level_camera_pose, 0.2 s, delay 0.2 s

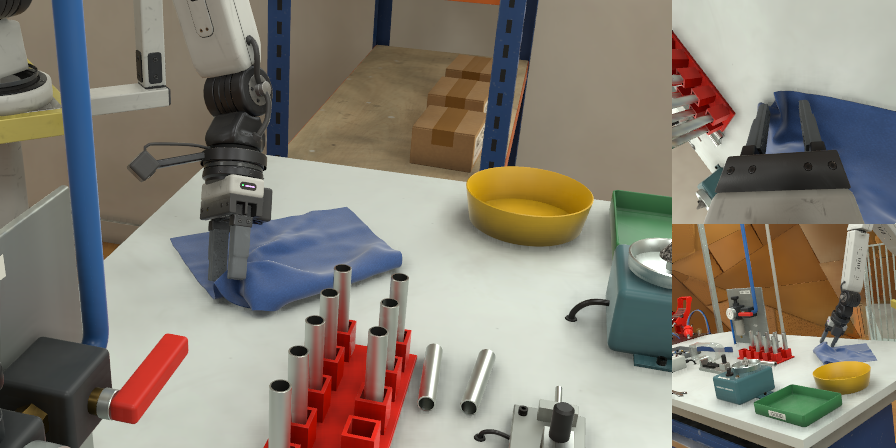R -94 445 809, -1 82 -57, -54 47 69, 33. Camera 1374, 2 43 90, 100 -4 0
R477611452499582443446547569033

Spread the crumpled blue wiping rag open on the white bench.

R476608452499582443446547569034
